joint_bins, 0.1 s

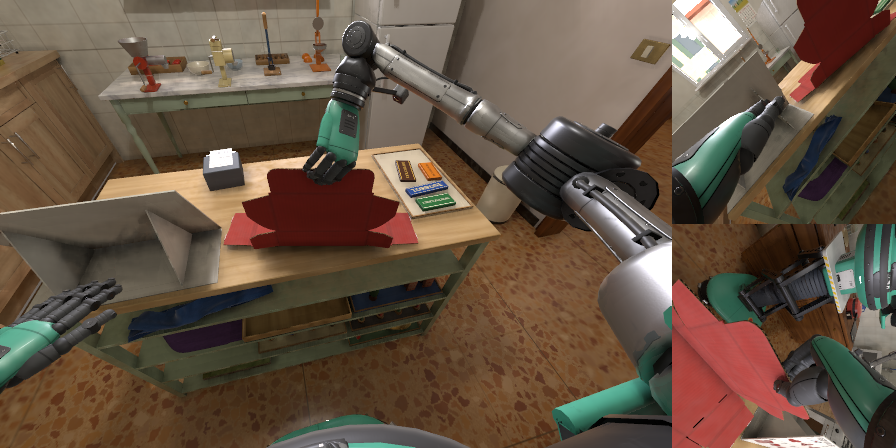R joints 81 31 -66 71 108 -105 -143, 515 -104 1093, 28 44 -85, -96 8 -27, 0, tips 16 41 124, 20 54 125, 3 51 125, -13 49 122, -27 49 109. L joints 64 115 -100 138 24 -6 48, 324 317 960, 26 -11 -96, -88 38 -29, 29, tips 55 -104 74, 27 -143 97, 4 -153 102, -17 -144 98, -40 -123 85. Torso joints 338. Base. Head -14 44. Camera 98 -20 1396, 67 -18 -72, -25 -97 1

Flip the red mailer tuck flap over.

131 127 130 126 129 124 130 0 128 127 128 128 127 127 128 128 128 128 128 128 128 128 128 128 128 128 128 128 128 128 77 128 128 128 128 128 128 128 128 128 128 128 128 128 128 128 128 128 128 128 128 128
